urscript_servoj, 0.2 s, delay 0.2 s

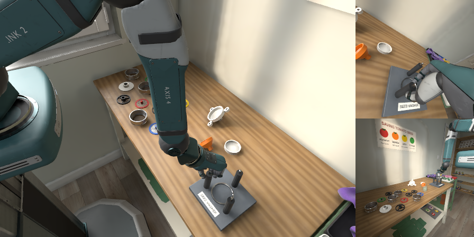R joints 24 56 120 -34 0, 499 -181 105, 0 0 -100, 91 -41 0, 12, tips 15 28 124, 16 66 125, 6 45 65. Torso joints 823. Camera 259 -436 718, 30 62 -72, 90 -43 0
servoj([0.4237, 0.9800, 2.1021, -0.5861, -0.0012])
rq_move(223)
set_thumb([0.015, 0.028, 0.124])
set_index([0.016, 0.066, 0.125])
set_middle([0.006, 0.045, 0.065])
set_torso([0.823])

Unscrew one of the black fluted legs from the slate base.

rq_move(224)
set_thumb([0.017, 0.029, 0.124])
set_index([0.015, 0.064, 0.125])
set_middle([0.006, 0.045, 0.069])
